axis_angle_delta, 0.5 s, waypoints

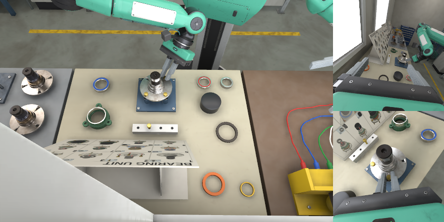R 443 -98 82, 57 -24 -78, -38 -92 0, 13. L 502 320 306, 40 -89 -24, -91 -41 3, 110. Camera 891 64 717, -43 -15 -89, -34 94 0

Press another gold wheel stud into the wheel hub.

right position: 0.0 0.0 -0.6; gripper: 0.6
left position: 0.0 0.0 0.0; rotation: 0.66 -0.75 0.08 0.1
